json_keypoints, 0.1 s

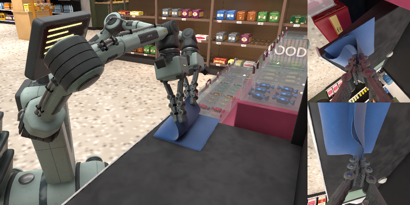R 460 -323 1020, 3 -49 -87, 66 -65 38, 3. L 540 -210 1010, -22 -70 -68, 63 -63 45, 3. Camera 243 -920 1350, 22 89 -41, 97 -24 -1
{"right": {"points": [456.6, -264.8, 1124.9, 452.4, -315.8, 1015.7, 467.3, -330.3, 1024.3]}, "left": {"points": [566.2, -126.5, 1092.2, 547.3, -217.4, 1015.4, 533.0, -203.2, 1005.4]}}

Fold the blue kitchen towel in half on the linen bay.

{"right": {"points": [478.8, -288.7, 1110.7, 471.6, -336.6, 1000.4, 485.2, -350.0, 1007.2]}, "left": {"points": [583.3, -144.6, 1080.6, 563.0, -233.2, 1001.6, 550.1, -220.4, 993.1]}}
